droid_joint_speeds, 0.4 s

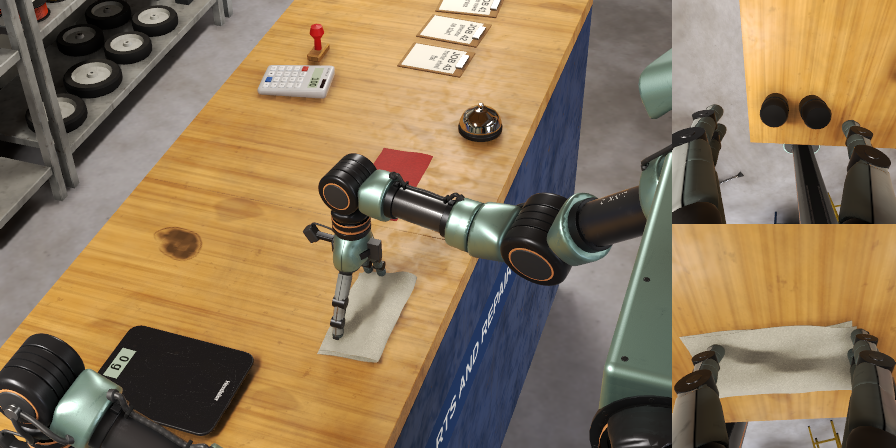R joints 37 18 52 14 -90 81, 592 -399 936, 0 0 -100, -3 -100 0, 126, tips 0 -76 144, 12 80 145, -12 80 145. L joints 57 0 59 0 -116 90, 656 237 1150, 0 0 -100, 0 -100 0, 126, tips 0 75 145, 12 -74 147, -12 -74 147. Torso joints 874. Camera 65 800 2182, 32 -70 -64, -93 -37 -6

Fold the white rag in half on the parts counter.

[0.00, -0.01, 0.01, 0.00, 0.00, 0.00, 0.00, 0.000, 0.002, 0.001, 0.000, -0.020, 0.002, 0.000, -0.011, 0.001, 0.00, 0.00, 0.00, 0.00, 0.00, 0.00, 0.00, 0.000, 0.000, 0.000, 0.000, 0.000, 0.000, 0.000, 0.000, 0.000, 0.000]
